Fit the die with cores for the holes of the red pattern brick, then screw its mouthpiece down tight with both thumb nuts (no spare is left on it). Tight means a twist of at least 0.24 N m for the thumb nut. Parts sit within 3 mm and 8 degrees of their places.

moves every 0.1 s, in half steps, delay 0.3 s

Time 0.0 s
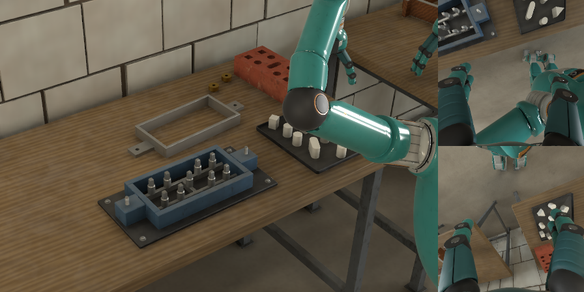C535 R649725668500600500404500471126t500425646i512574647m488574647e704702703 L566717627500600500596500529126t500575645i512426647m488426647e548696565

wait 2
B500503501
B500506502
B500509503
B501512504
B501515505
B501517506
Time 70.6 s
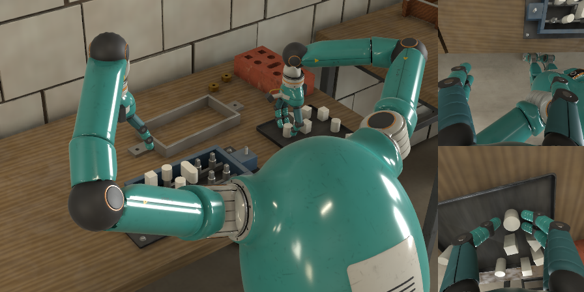C535 R556792692500600501455499589032t500475645i512524646m488525647e628723674 L453717551500600500584500555126t500575645i512426647m488426647e453695486

Rt500504500i500495500m500495500
Rt500499500i500500499m500495500
Rt500499500i500501500m500495500
Rt500506498i500495498m500497498
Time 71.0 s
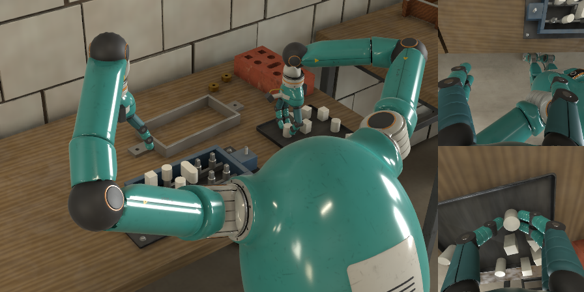C535 R556792692500600501455499589022t500480645i512519647m488519647e628723674 L453717551500600500584500555126t500575645i512426647m488426647e453695486

Rt500515495i500489497m500493497
R500502500i500489497m500493497
Rt500514494i500488496m500490496
R500496500t500515494i500487496m500489496
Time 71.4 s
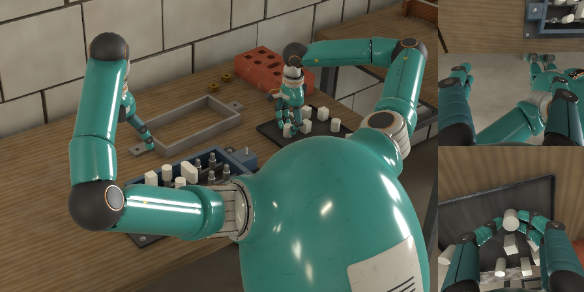C535 R556792692500600501455499589019t500480645i512518646m488516647e628723674 L453717551500600500584500555126t500575645i512426647m488426647e453695486

R500488500498500499500
R499474502t500515494i500486495m500489496
R499458502t500516494m500488496
R497438500
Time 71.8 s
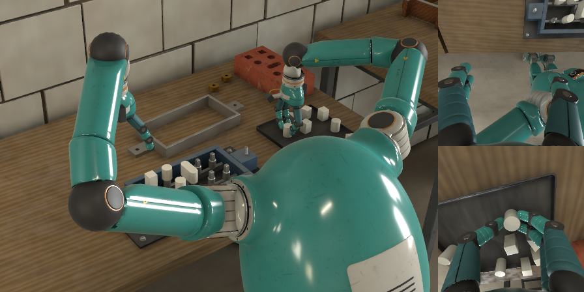C535 R556792692500600500455499589017t500482645i512517646m488516646e628723674 L453717551500600500584500555126t500575645i512426647m488426647e453695486

R494422495500498500500t500518492i500484494m500487495e494470495
R481418482500496500500t500520491i500482493m500485494
R463428466501494498500
R446446452
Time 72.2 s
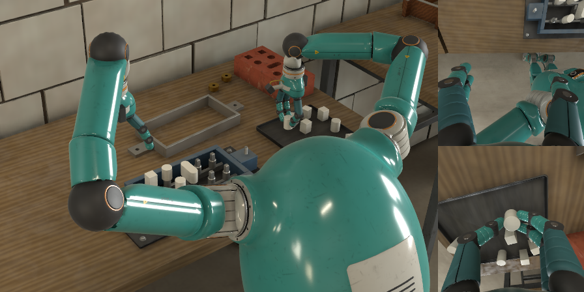C535 R556781692500600500455500589017t500482645i512517647m488515646e628718674 L453717552500600500584500555126t500575645i512426647m488426647e453695486

R436466446500496500500
R431482445500494500500e438486510
R433492443498494499500
R432496441498494499500
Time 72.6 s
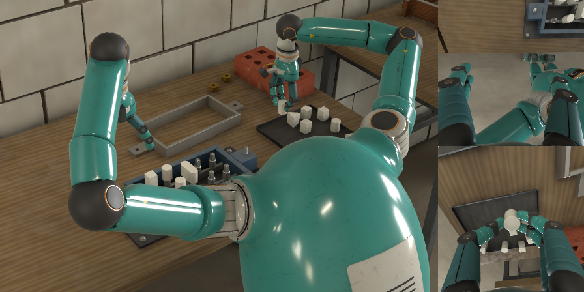C535 R549768686501600501452500588017t500482645i512517647m488515646e622715674 L453717551500600500584500555126t500575645i512426647m488426647e453695486

R429494441499496502500
R429498441499496502500
R429498441499494502500e424490496
R429498441500494500500
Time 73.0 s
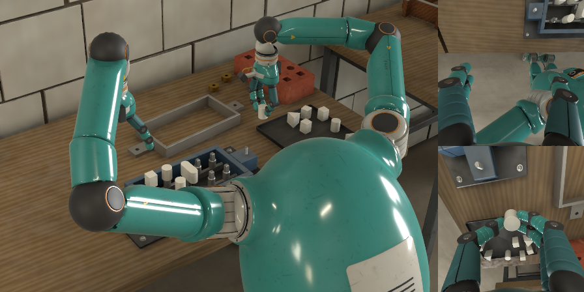C535 R534765673501600500448500586017t500482645i512517647m488515646e608713677 L453717551500600500584500555126t500575645i512426647m488426647e453696487

R429496441502494501500
R432498441
R432496438499496502500
R431500439499494502500
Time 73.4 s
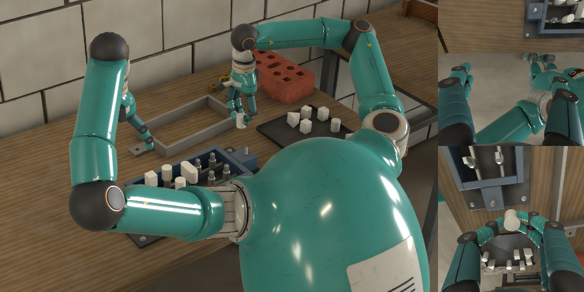C535 R517765659501600500445501583017t500482645i512517647m488515646e587711675 L453717551500600500584500555126t500575645i512426647m488426647e453696487

R431504442500494500500e423494469
R436512446500496500500
R446526452
R463534466
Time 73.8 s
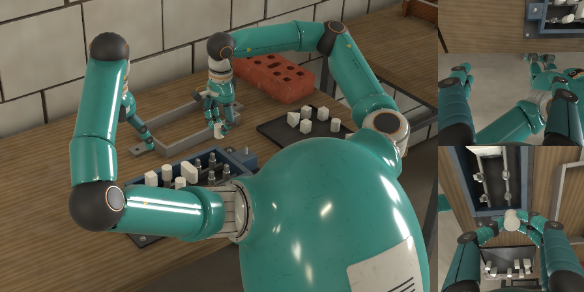C535 R504764648501600500442500581017t500482645i512517647m488515646e574711672 L453717551500600500584500555126t500575645i512426647m488426647e453696487

R482536481
R495526493
R501514498
R500506500
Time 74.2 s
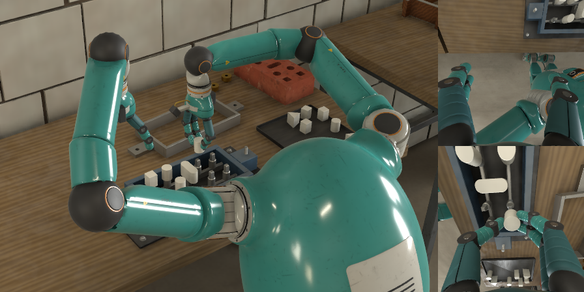C535 R492769637501600500440501580017t500482645i512517647m488515646e561712666 L453717551500600500584500555126t500575645i512426647m488426647e453696487

R500502500
hold
hold
hold
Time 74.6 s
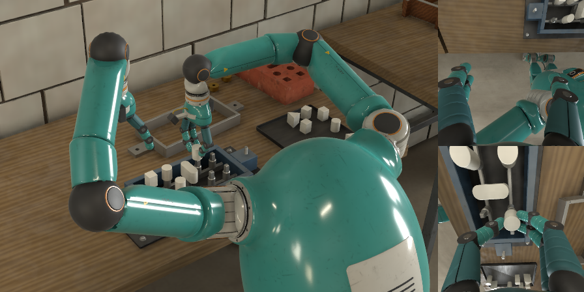C535 R492773636501600500441500580017t500482645i512517647m488515646e560714666 L453717551500600500584500555126t500575645i512426647m488426647e453696487

hold
R502500501500498503500
R504500501501498508500
R506500499502500510500
hold
R500502500
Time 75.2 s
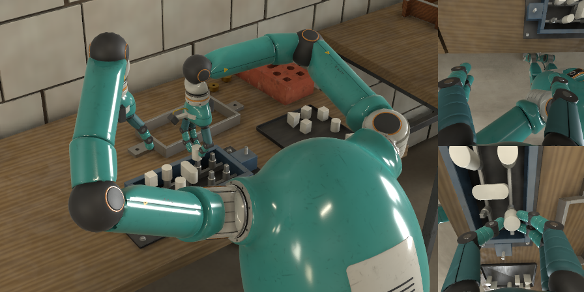C535 R492773636500600500440500580017t500482645i512517647m488515646e560714666 L453717551500600500584500555126t500575645i512426647m488426647e453696487

R500508500
R500512500
R500512500
R499512502
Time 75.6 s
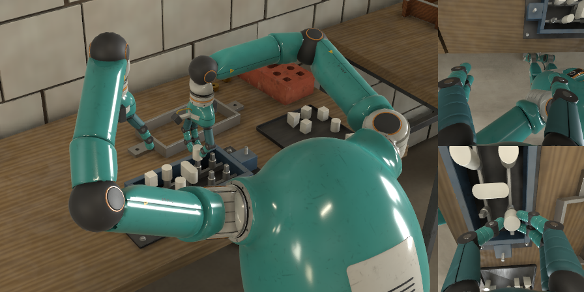C535 R492774636496600501440496580016t500482645i512517647m488515646e563714668 L453717551500600500584500555126t500575645i512426647m488426647e453696487

R500512500
R500512500
R500512500
R500512500
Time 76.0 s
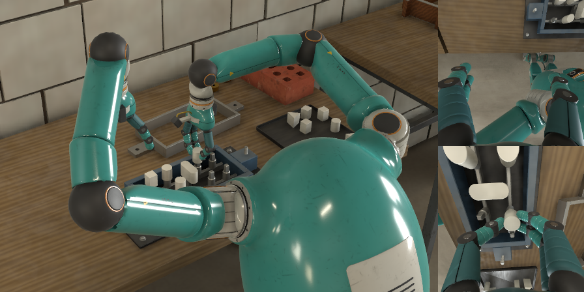C535 R492776637496600501440496580016t500482645i512517647m488515646e562716668 L453717551500600500584500555126t500575645i512426647m488426647e453696487

R500512500
R500508500
hold
hold
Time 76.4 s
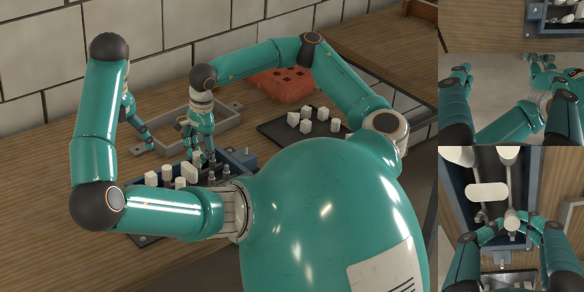C535 R492779637496600501440497580016t500482645i512517647m488515646e562717668 L453717551500600500584500555126t500575645i512426647m488426647e453696487

Rt500510497i500490497m500493498
Rt500499500i500499500m500499500
Rt500499500i500501500m500501500
Rt500498500i500503500m500503500
Rt500497500i500504500m500504500
Rt500492500i500508500m500510500
Rt500492500i500508500m500510500
hold
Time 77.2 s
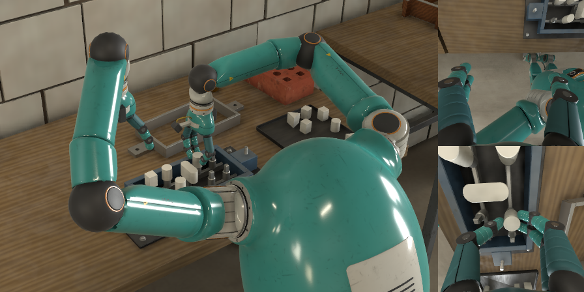C535 R492780637496600501440496580021t500480645i512519647m488517647e562717668 L453717551500600500584500555126t500575645i512426647m488426647e453696487

R500500500
Rm500501500
R500496500500500497500
R498488499499500492500
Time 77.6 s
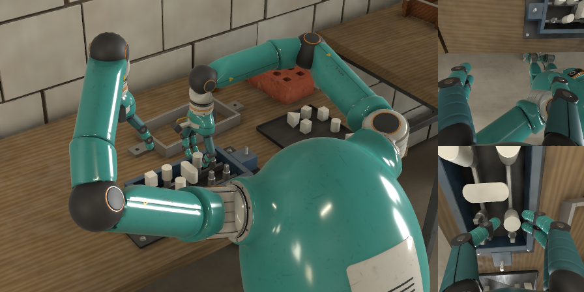C535 R492780637496600501440496580038t500472645i512527647m488527647e562718668 L453717551500600500584500555126t500575645i512426647m488426647e453696487

R500472500499500492500
R502456501498500496500
R517452514498506499500e522470502
R541460533500516500500 Le500496497
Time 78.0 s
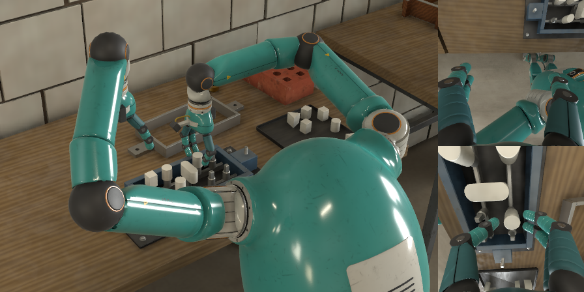C535 R492777636500600501440500580040t500471645i512528647m488528647e560716667 L453717551500600500584500555126t500575645i512426647m488426647e453696487

R555470547500524500500e562478524
R561494549500532497500
R558490546502536501500
R562502544500538500500
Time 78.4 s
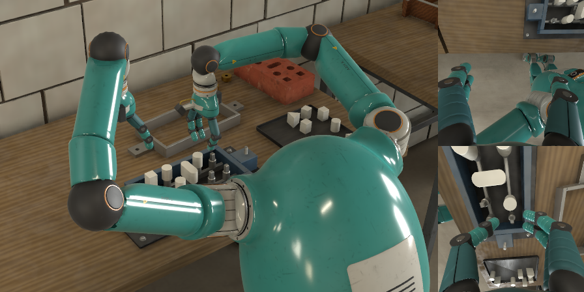C535 R498769641500600500446500584040t500471645i512528647m488528647e565711668 L453717551500600500584500555126t500575645i512426647m488426647e453695486

R564502548500536500500
R562502550498536499500
R560502550498536499500e568494508
R560502550501536498500
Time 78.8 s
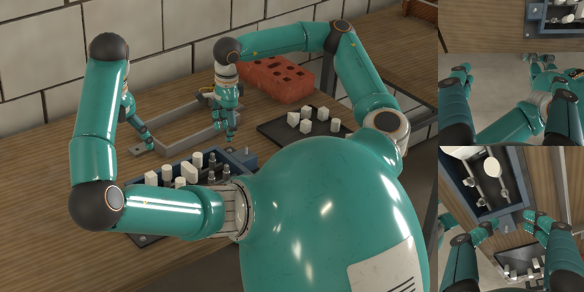C535 R513768653500600500474500596040t500471645i512528647m488528647e584711675 L453717551500600500584500555126t500575645i512426647m488426647e453695486

R560502550501536498500
R561502552500536500500
R563506553500538500500
R562506550500536500500
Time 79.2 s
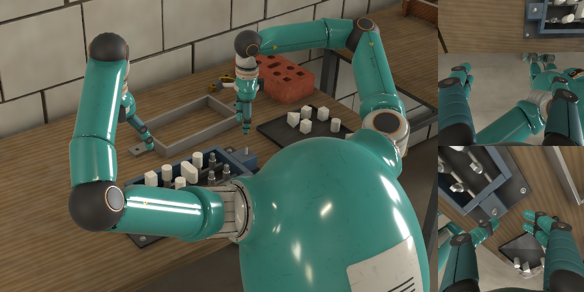C535 R526768663500600500501500600040t500471645i512528647m488528647e599710676 L453717551500600500584500555126t500575645i512426647m488426647e453696487

R564506548501536498500
R562506547501536498500e560498489
R561506549500536500500
R561504549500536500500
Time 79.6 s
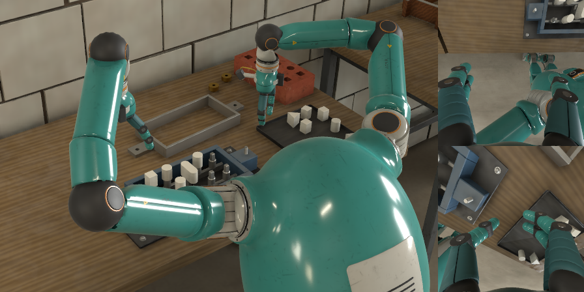C535 R538769673500600500525500597040t500471645i512528647m488528647e611711676 L453717552500600500584500555126t500575645i512426647m488426647e453696487

R561506549498536499500
R561502549501536498500
R561508549501536498500
R559516548500538500500
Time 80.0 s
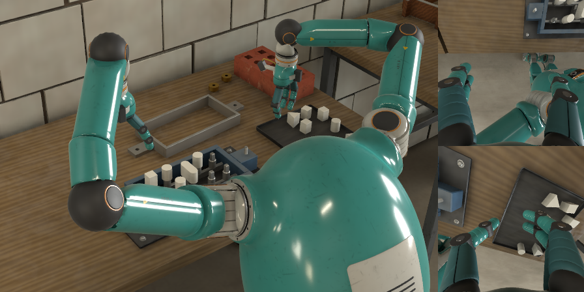C535 R553771685500600500553500585040t500471645i512528647m488528647e626712672 L453717552500600500584500555126t500575645i512426647m488426647e453695486

R555528544500530500500
R545542536500516500500
R531548525
R516544513
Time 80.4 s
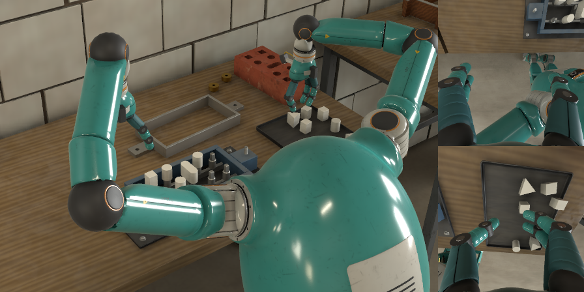C535 R564773694500600500571500570040t500471645i512528647m488528647e633713670 L453717551500600500584500555126t500575645i512426647m488426647e453695486

R505532504503500500500
R500518500
R498506499
hold
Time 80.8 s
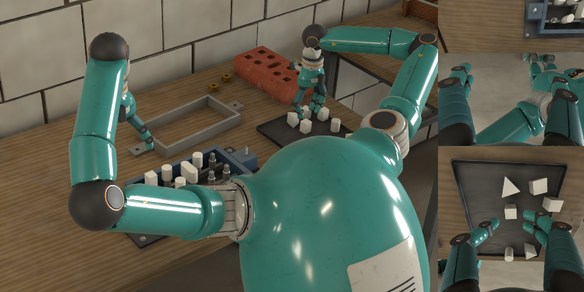C535 R570782699500600500574500567040t500471645i512528647m488528647e638716669 L453717552500600500584500555126t500575645i512426647m488426647e453695486

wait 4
R500504500
R498508499499500502500
R498516499e497498500
R498522499
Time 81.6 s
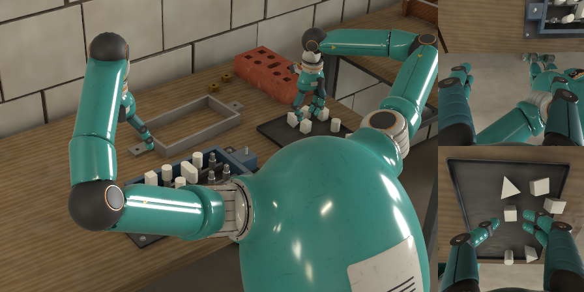C535 R570784698500600501575499567040t500471645i512528647m488528647e638717669 L453717551500600500584500555126t500575645i512426647m488426647e453695486

R498526499
R500528500
R502524501
R502518501
